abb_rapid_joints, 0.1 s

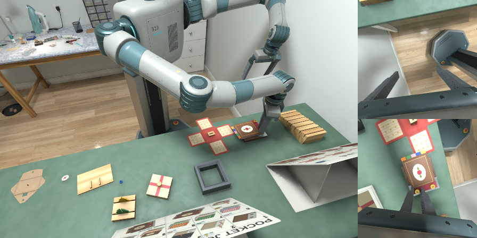R joints 80 -1 -91 66 -99 85 -145, 652 105 45, 0 1 -100, -54 84 1, 21. L joints 106 62 -120 120 98 -83 21, 446 375 112, -22 6 -97, -54 -84 8, 128. Torso joints 702. Base. Camera 804 -549 707, -52 46 -72, 70 71 -4
T_ROB_R: MoveAbsJ [79.8,-1.3,-91.1,65.9,-99.1,84.5,-144.6], vmax, fine, tool0;
T_ROB_R: g_MoveTo 21.3;
T_ROB_L: MoveAbsJ [106.4,62.2,-119.8,119.7,97.7,-83.1,20.6], vmax, fine, tool0;
T_ROB_L: g_MoveTo 128.0;
Set_torso [701.7];
Set_base [0.0,0.0,0.0];

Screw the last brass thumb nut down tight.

T_ROB_R: MoveAbsJ [79.9,-1.4,-91.2,65.8,-98.9,84.5,-147.6], vmax, fine, tool0;
